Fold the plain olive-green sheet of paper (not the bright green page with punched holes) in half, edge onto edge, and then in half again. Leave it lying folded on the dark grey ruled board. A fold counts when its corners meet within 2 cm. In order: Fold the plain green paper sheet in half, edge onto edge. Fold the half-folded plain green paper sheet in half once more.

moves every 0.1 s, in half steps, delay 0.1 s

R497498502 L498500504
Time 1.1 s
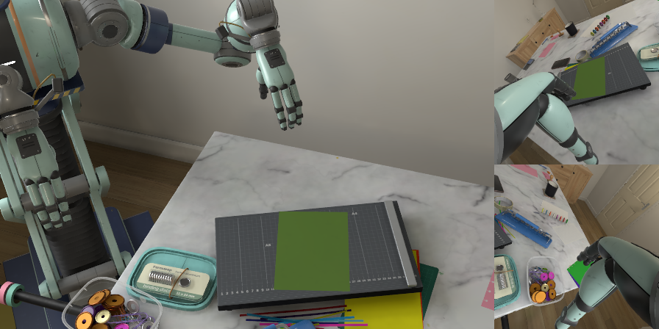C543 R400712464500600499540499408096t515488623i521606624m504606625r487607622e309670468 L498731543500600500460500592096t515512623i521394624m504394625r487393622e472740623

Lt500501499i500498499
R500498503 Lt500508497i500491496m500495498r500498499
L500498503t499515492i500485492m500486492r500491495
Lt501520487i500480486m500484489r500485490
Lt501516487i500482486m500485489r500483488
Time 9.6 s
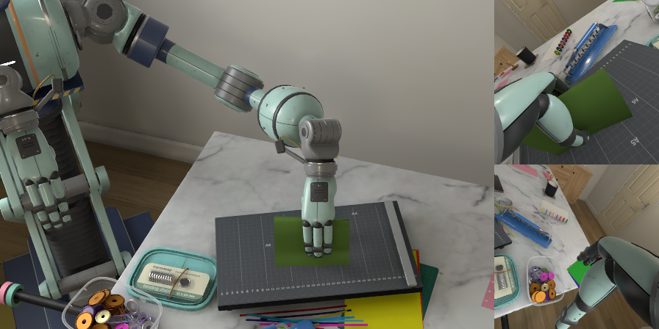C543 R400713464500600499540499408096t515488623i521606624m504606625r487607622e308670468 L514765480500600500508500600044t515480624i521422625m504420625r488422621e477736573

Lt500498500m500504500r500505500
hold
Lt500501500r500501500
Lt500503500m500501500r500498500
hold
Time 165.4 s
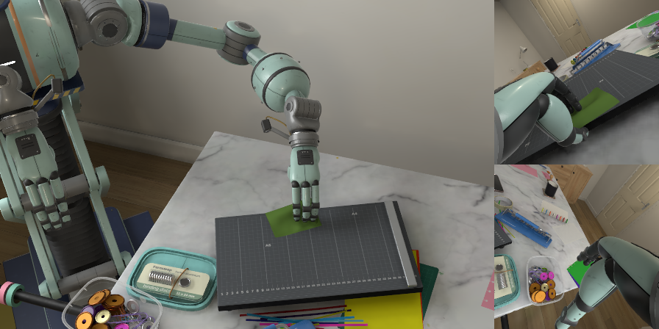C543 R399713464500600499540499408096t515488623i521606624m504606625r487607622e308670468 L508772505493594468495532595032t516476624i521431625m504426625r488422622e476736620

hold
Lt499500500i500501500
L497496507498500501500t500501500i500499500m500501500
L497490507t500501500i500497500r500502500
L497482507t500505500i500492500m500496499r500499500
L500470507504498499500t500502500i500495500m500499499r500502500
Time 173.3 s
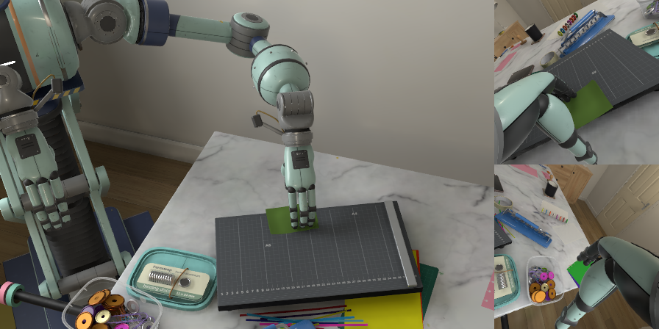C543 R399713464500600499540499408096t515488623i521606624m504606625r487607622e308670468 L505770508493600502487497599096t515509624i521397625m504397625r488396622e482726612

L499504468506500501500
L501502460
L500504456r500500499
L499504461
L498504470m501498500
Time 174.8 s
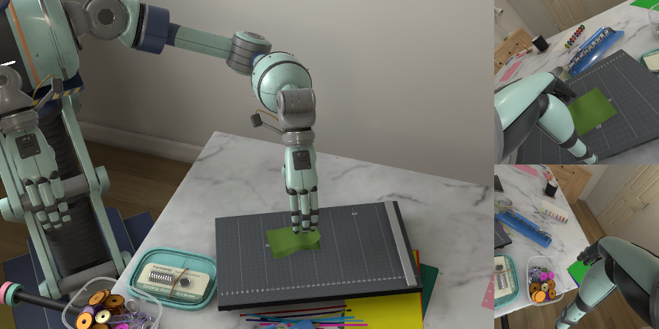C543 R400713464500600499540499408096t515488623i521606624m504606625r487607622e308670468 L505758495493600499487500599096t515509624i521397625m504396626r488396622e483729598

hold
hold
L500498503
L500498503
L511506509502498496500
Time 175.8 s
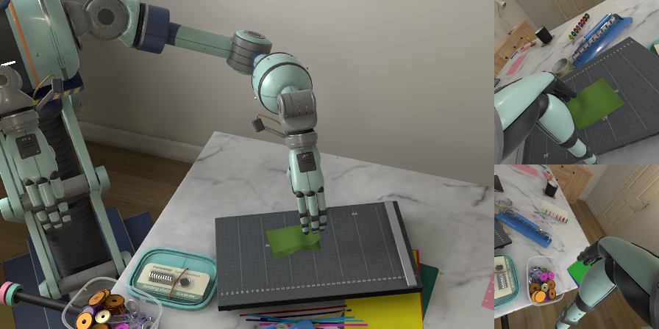C543 R400713464500600499540499408096t515488623i521606624m504606625r487607622e308670468 L509762497499600503481497598096t515509624i521397625m504396626r488396622e483729598

L499526496504500495500
L499524496501500494500
L499520498
L498514501
L492508503500488500500
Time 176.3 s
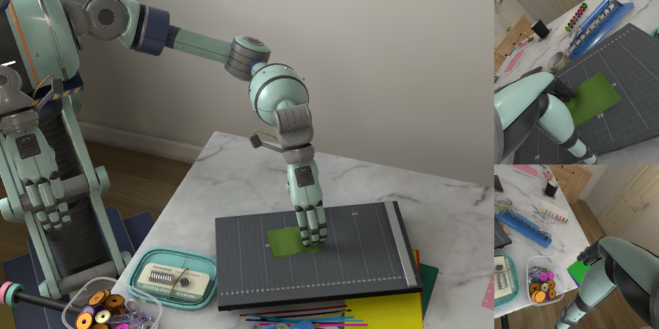C543 R399713464500600499540499408096t515488623i521606624m504606625r487607622e308670468 L510769495503600506480495598096t515509624i521397625m504396626r488396622e482732596

L486504505500472500500m501501499
L484502504500464500500
L482502503500462500500
L482502503501462502500
L484502504501462502500
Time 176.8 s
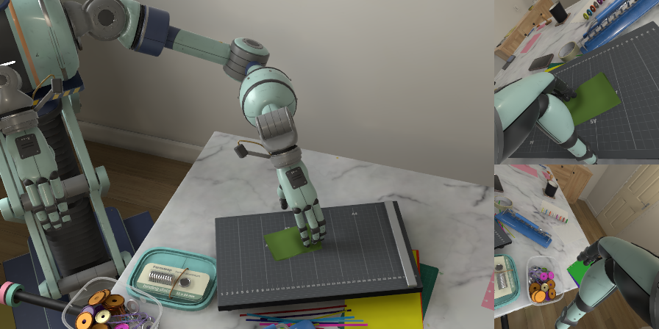C543 R399713464500600499540499408096t515488623i521606624m504606625r487607622e308670468 L506770495501600505454496589096t515509624i521397625m504396625r488396622e481734597

L484500504502462499500m500502501
L484500504502462499500i500499500
L485500503501462502500
L488502504501462502500m499503501e488516457
L488502504501462502500
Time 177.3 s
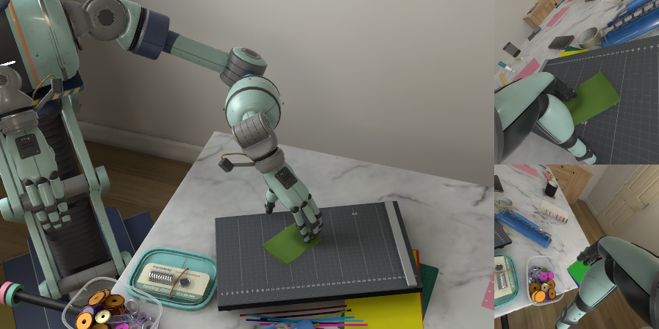C543 R399713464500600499540499408096t515488623i521606624m504606625r487607622e308670468 L502770495499600505426496567096t515509624i521397625m504396625r488396622e479738593

L489500505503462500500
L489502505503462500500
L489502505501462502500
L492502506501462502500i501499500
L493502507501464502500
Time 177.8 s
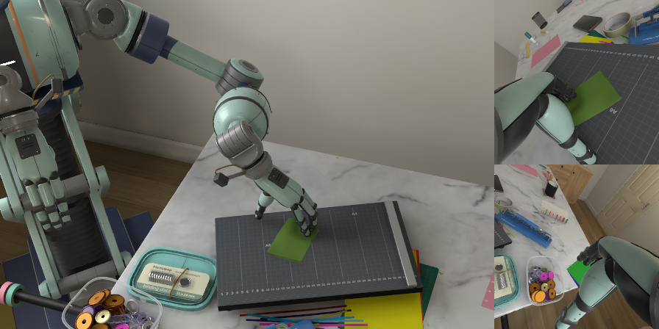C543 R399713464500600499540499408096t515488623i521606624m504606625r487607622e308670468 L499770495497600504407496536096t515509624i521397625m504397626r488396622e477741586

L495502506501464502500
L495502506501462502500
L499502508501462502500
L500502510501462502500
L501502519501474502500m499501500
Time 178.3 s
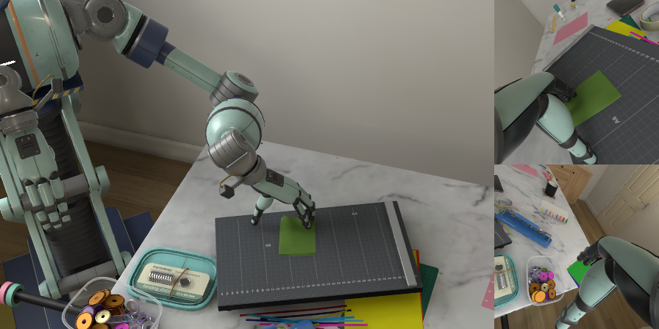C543 R399713464500600499540499408096t515488623i521606624m504606625r487607622e308670468 L499770496496600503400496502096t515509624i521396625m504397626r488396622e473745578

L501502529
L502502533
L501500529
L500500517
L500502507m499500500
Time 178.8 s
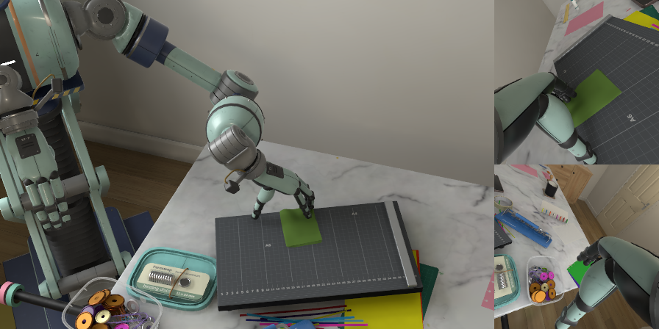C543 R399713464500600499540499408096t515488623i521606624m504606625r487607622e308670468 L499769502496600502400496494096t515509624i521396625m504398625r488396622e473745581

L500502503501500502500
Lm500499500
hold
L500500510501502502500
L500500517500504503500i500501500
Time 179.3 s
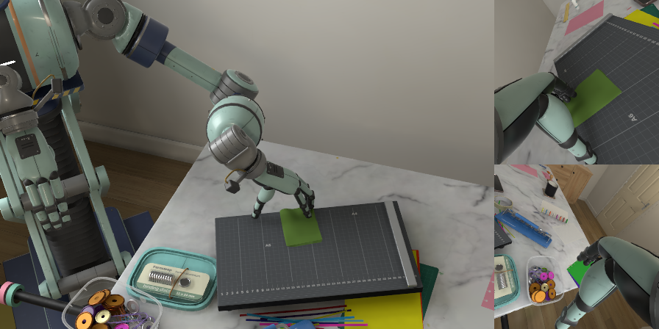C543 R399713464500600499540499408096t515488623i521606624m504606625r487607622e308670468 L499770503495600503400496494096t515509624i521396625m504398625r488396622e473745581

L499502523497504502500m499499500
L499500526492504503500e506498518
L500500524485504506500
L502500523477502506500
L501500519470500507500
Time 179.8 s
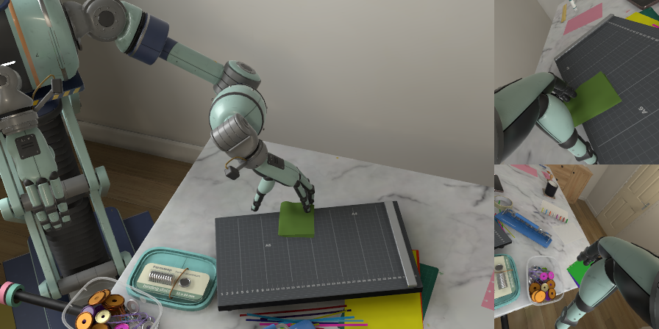C543 R399713464500600499540499408096t515488623i521606624m504606625r487607622e308670468 L499769507493600495400493499096t515509624i521397625m504396625r488396622e475745589

L501502514465498506500
L499502513463496507500
L501504512463494507500
L501506509466494507500i500501500
L500506507470496507500
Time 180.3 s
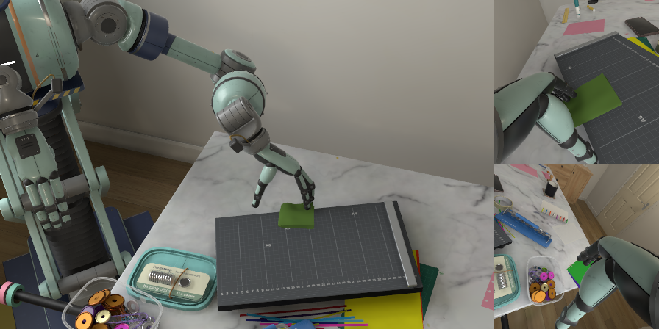C543 R399713464500600499540499408096t515488623i521606624m504606625r487607622e308670468 L499769509490593463401489499096t515509624i521397625m504396625r488396622e472748606

L499504506481498504500
L498504504492500503500i500501500
L498504501i500503501
Li500505501m500501500
Li500506502
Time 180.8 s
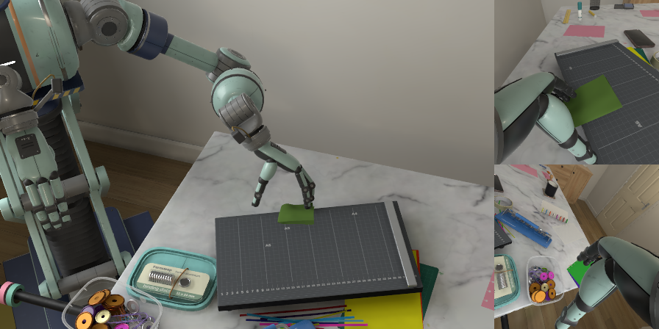C543 R399713464500600499540499408096t515488623i521606624m504606625r487607622e308670468 L499769509489588453401487499096t515509624i520398625m504396625r488396622e468750612

Li500507502
Li500507502
Li500507502m501500501
Li501506501
hold
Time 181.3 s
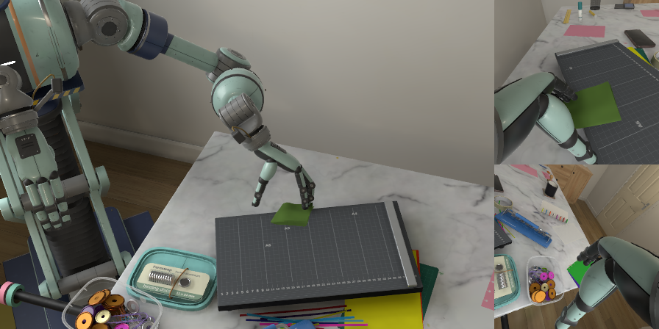C543 R399713464500600499540499408096t515488623i521606624m504606625r487607622e308670468 L499769509489588453401487499094t515509624i520403627m504397625r488396622e468750612

Li501504501
Lm500499500
Li500502500
L497506500504502502500
L499506498507502503500i500501500m499498500
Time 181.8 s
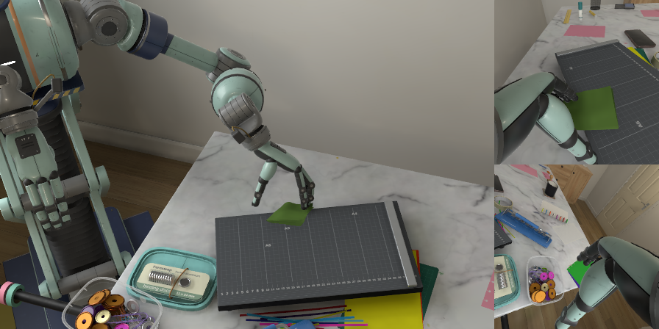C543 R399713464500600499540499408096t515488623i521606624m504606625r487607622e308670468 L499769509489588453401487499093t515509624i521405627m505397625r488396622e468750612

L499506498510504503500
L498508501510504503500
L498508501
Li501501500
hold
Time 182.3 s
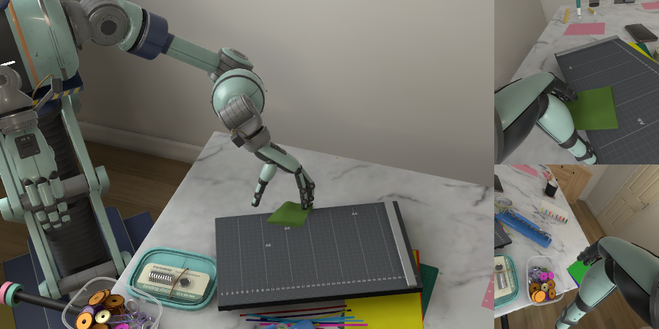C543 R399713464500600499540499408096t515488623i521606624m504606625r487607622e308670468 L499769509489591459401488499094t515509624i521404627m504397625r488396622e470749610

hold
L499506498514502502500
L498504494527504500500
L497504492534506500500i500502501
L497502492536506499500
L499504491536504499500i500503501
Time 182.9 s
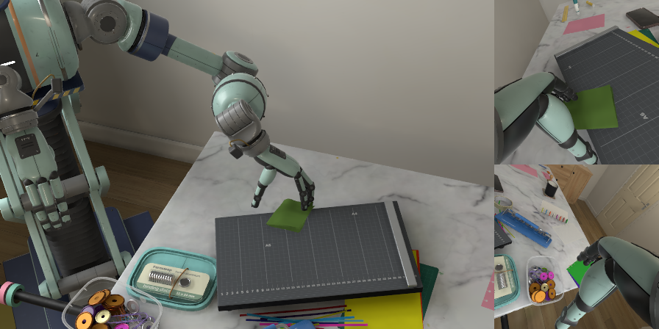C543 R399713464500600499540499408096t515488623i521606624m504606625r487607622e308670468 L499769509491597478400490499094t515509624i521404627m504396625r488396622e473747602

L499504488533504498500m499499500
L497502485526504499500i501501500
L497502482520502498500i501500500
L499504474510500497500i501499499
L499502464503498498500i501498499
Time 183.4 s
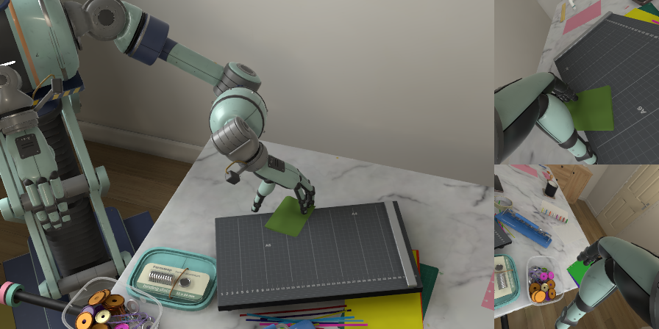C543 R399713464500600499540499408096t515488623i521606624m504606625r487607622e308670468 L499769506494600503400494498094t515509624i521405627m503396625r488396622e475744587

L499502454m501499500
L500502448500496500500i501499500m501500500
L502500444500496500500i501501500
L502500444500496500500i500502501
L499500451
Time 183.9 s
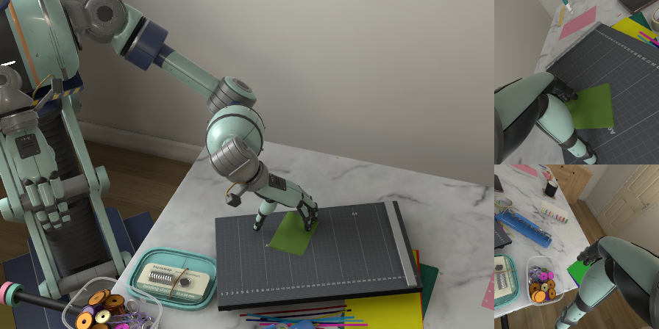C543 R399713464500600499540499408096t515488623i521606624m504606625r487607622e308670468 L500770492495600504400495495095t515509624i521403626m504395625r488396622e472744572

L498500462498500501500i500502501m501501501
L500500476e489488461
L499500488m501502500
L500494497m501502500
L498488501496500501500i500499500
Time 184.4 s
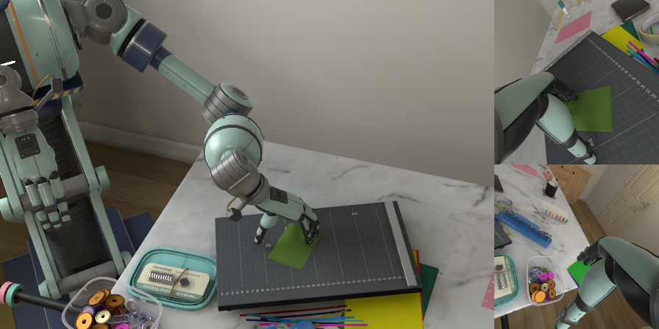C543 R399713464500600499540499408096t515488623i521606624m504606625r487607622e308670468 L500769484495600503400495494094t515509624i521405627m504396625r488396622e470742563

L497476502494500499500i500498499
L494466502498500497500i500497499m500501500
L492456503499500496500i500494498
L491452501499500496500i500494499m499500500
L492454503500500497500m499499500
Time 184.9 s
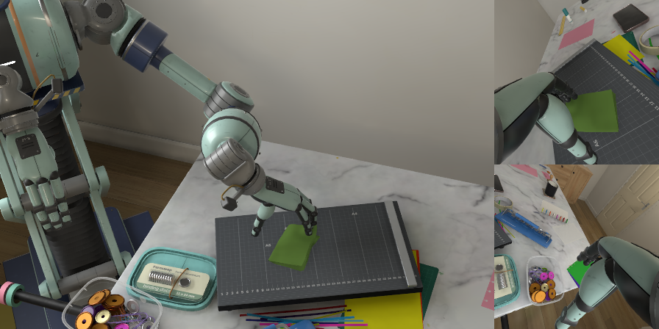C543 R399713464500600499540499408096t515488623i521606624m504606625r487607622e308670468 L499761484498600501400498494096t515509624i521400626m505397625r488396622e470741563

L492464503502500496500i500498500e502476476
L496478501
hold
hold
hold
L500484503e510472490
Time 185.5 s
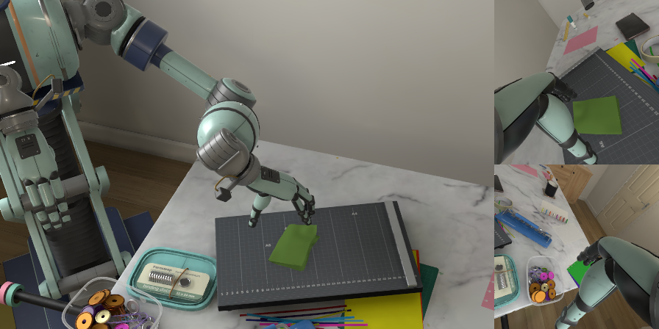C543 R399713464500600499540499408096t515488623i521606624m504606625r487607622e308670468 L498755484500600502400500494096t515509624i521398626m504397625r488396622e472737561

L498466501e524444492
L500442503497500500500e531420492
L496424505t500501500i500498499m500499500r500499500e531406492
L491412514t500504499i500494498m500496499r500495499e531388495
L480408524t500508497i500491496m500492497r500492497e526384506
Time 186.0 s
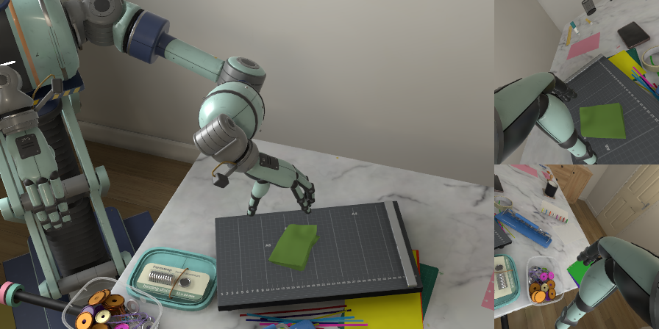C543 R400713464500600499540499408096t515488623i521606624m504606625r487607622e308670468 L498744484501600501400501494096t515510624i521399626m504396625r488396622e480721563

L469414539t500510495i500486493m500490495r500490495e519388513
Re506510498 L457424550t500511494i500488493m500489494r500491494e514396522
L452442559t499511493i500486491m500489493r500489493e507410527
L450458561t498511492i500486490m500489492r500489492e503428528
L456472552t500511491i500488489m500489491r500489491e498450514
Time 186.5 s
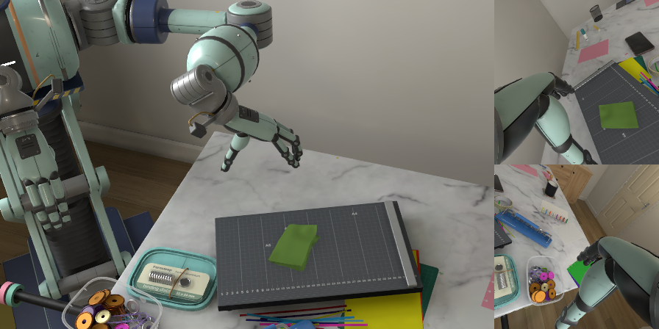C543 R399713464500600499540499408096t515488623i521606624m504606625r487607622e308670468 L489724495501600501400501494096t515524617i521384620m504382618r488382615e486691573

L466482539t501509492i500490491m500491493r500492493e496468505
L481492521r500495495e496482495
hold
Lr500499499
hold
